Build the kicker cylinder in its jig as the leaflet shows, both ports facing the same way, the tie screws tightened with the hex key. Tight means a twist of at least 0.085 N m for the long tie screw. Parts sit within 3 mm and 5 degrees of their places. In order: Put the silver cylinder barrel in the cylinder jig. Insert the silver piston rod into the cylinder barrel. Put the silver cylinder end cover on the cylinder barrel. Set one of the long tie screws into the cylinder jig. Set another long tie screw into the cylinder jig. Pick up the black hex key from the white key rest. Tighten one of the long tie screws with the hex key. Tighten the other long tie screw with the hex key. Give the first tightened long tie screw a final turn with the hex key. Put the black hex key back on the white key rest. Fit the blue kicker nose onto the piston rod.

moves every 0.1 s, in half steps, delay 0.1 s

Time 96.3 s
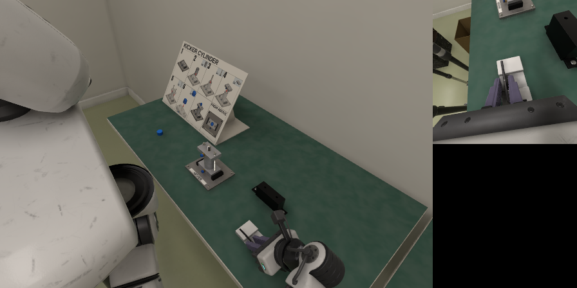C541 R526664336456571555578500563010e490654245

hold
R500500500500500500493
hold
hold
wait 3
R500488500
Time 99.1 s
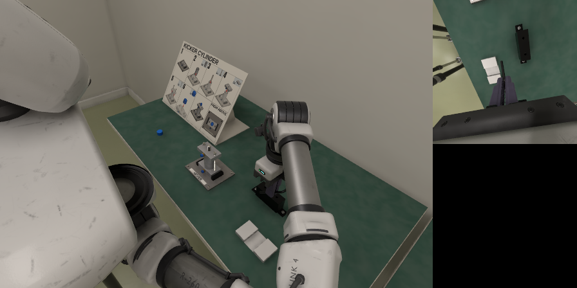C541 R537630352503600497577500563005e524587265

R518504522475500480500
R518504522475500480500
R516504523474500478500
R516502523474500478500
R515502522475500480500
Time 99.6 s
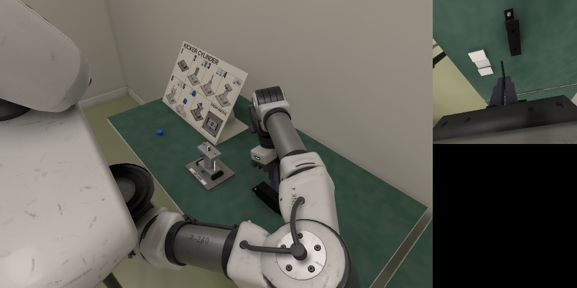C541 R542631358522594473578500563005e529574283

R515502522476500478500e515484574
R516500523476500478500e515490574
R515500524475500480500e511486578
R514506523475500480500
R510518516482500484500
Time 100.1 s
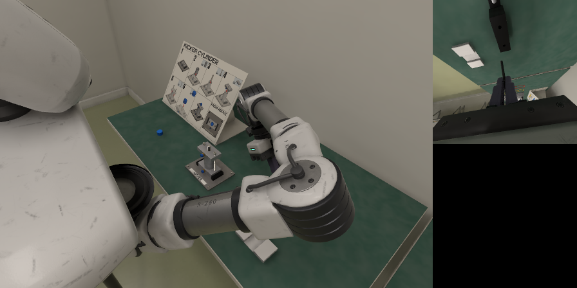C541 R546632364539579452578500563005e533568304

R505528509492498491500
R501532504497498497500
R499530501
R499520501
R500512500
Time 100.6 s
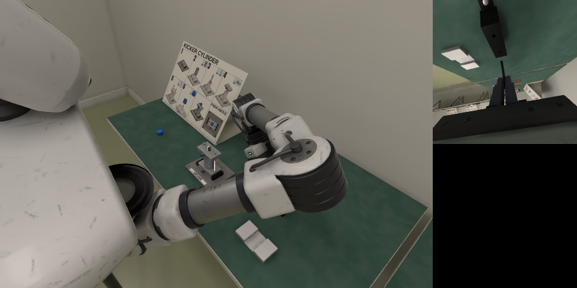C541 R548638366545571445577500563005e535569314

R500506500
R500504500
hold
hold
hold
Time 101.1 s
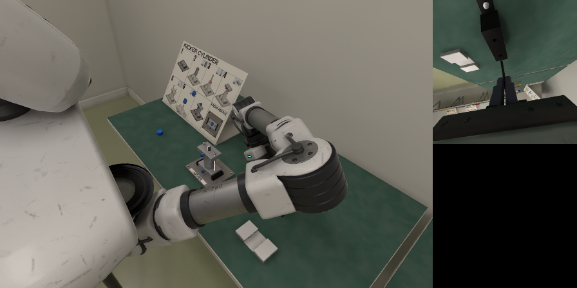C541 R548640367545571446577500563005e536570314

R500502500
R500506503
R500508503
R500510503
R500510500
R500508500
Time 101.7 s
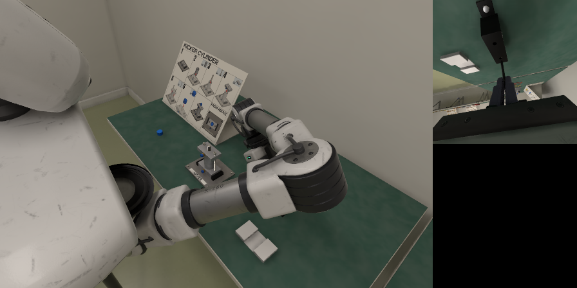C541 R548642367545571445577500563005e536571315

R500506500
R499504501
R500504500
R500504500
R500506500
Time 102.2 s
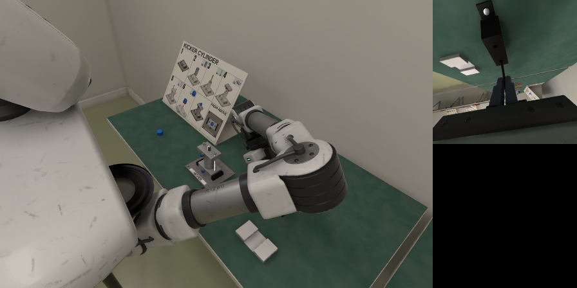C541 R548644367545571445577500563005e537572315

R500506500
R500506500
R500506500
R500508500
R500508500
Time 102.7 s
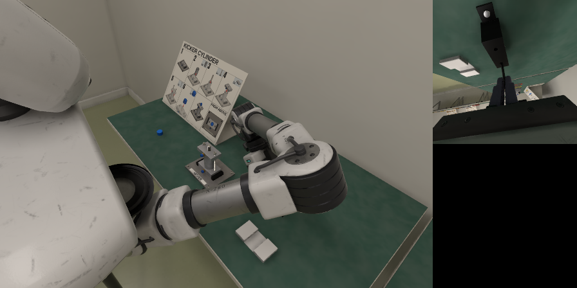C541 R548645367545571446577500563005e537573315

R500508500
R499508501
R499510501
R500512500
R500512500
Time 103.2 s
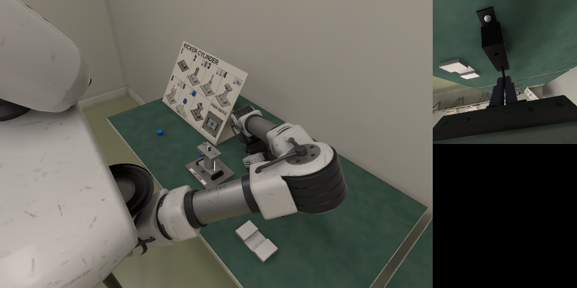C541 R547648367545571445577500563005e538574316

R501512499
R501512499
R500512500
R499510501
R500510500
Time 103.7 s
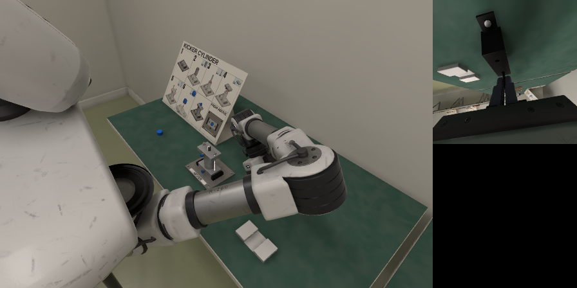C541 R548651367545571445577500563005e539576317

R500510500
R500508500
R500506500
R500506500
hold
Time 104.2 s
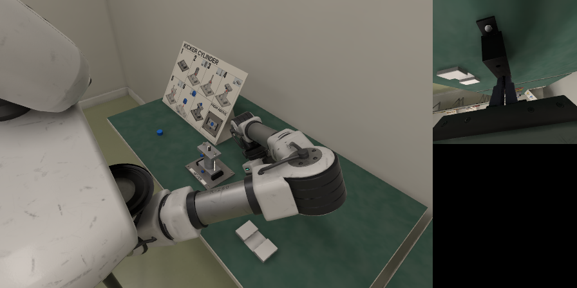C541 R548653367545571445577500563005e539577317

hold
hold
R500500500500500500515
R500500500500500500507
hold
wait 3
